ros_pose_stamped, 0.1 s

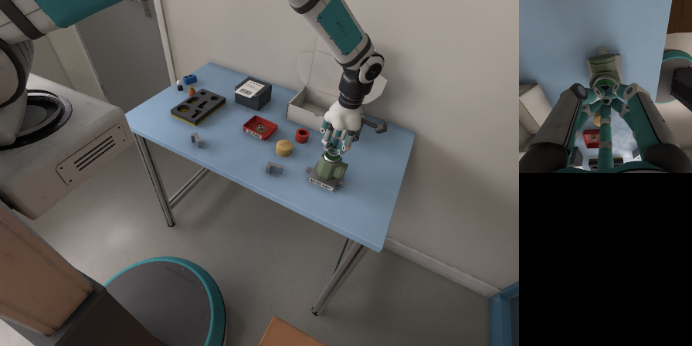R 562 -430 138, 0 0 -100, -41 91 0, 14, tips 0 -15 146, 16 -5 146, 9 13 146, -8 11 146, -13 -4 146. Base. Camera -86 -473 667, 62 27 -74, 44 -89 5
pose: {position: {x: 0.5624, y: -0.4304, z: 0.1382}, orientation: {x: -0.209, y: 0.978, z: 0.000, w: 0.000}}
gripper: {position: 0.0136}
thumb: {thumb_x: 0.0000, thumb_y: -0.0153, thumb_z: 0.1463}
index: {index_x: 0.0160, index_y: -0.0053, index_z: 0.1462}
middle: {middle_x: 0.0087, middle_y: 0.0126, middle_z: 0.1464}
ring: {ring_x: -0.0080, ring_y: 0.0111, ring_z: 0.1461}
little: {little_x: -0.0131, little_y: -0.0041, little_z: 0.1460}
base: {forward: 0.0000, left: 0.0000, turn_left: 0.000}

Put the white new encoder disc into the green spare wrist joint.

pose: {position: {x: 0.5625, y: -0.4305, z: 0.1330}, orientation: {x: -0.208, y: 0.978, z: 0.000, w: 0.001}}
gripper: {position: 0.0001}
thumb: {thumb_x: 0.0000, thumb_y: -0.0013, thumb_z: 0.1383}
index: {index_x: 0.0010, index_y: 0.0007, index_z: 0.1372}
middle: {middle_x: -0.0023, middle_y: -0.0057, middle_z: 0.1331}
ring: {ring_x: 0.0020, ring_y: -0.0018, ring_z: 0.1369}
little: {little_x: 0.0024, little_y: 0.0006, little_z: 0.1365}
base: {forward: -0.0001, left: 0.0002, turn_left: 0.000}
